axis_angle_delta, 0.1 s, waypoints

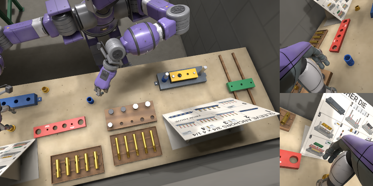R 408 -578 132, 0 1 -100, 83 -55 0, 50, tips 14 14 124, 24 79 125, 6 79 126, -10 40 66. L 434 -130 152, 0 0 -100, -57 82 1, 55, tips 15 -12 124, 24 -82 125, 6 -82 125, -10 -40 66. Base. Camera 748 -120 920, -27 16 -95, 41 91 4

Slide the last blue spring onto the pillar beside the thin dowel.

right position: -0.5 -6.3 -2.8; rotation: -0.01 -0.02 -1.00 5.7; gripper: 4.9; thumb: 0.0 0.0 0.0; index: 0.0 0.0 0.0; middle: 0.0 0.0 0.0; ring: 0.0 0.0 0.0
left position: -0.5 -7.8 -1.5; rotation: -0.87 -0.43 -0.23 0.2; gripper: 5.5; thumb: 0.0 0.0 0.0; index: 0.0 0.0 0.0; middle: 0.0 0.0 0.0; ring: 0.0 0.0 0.0
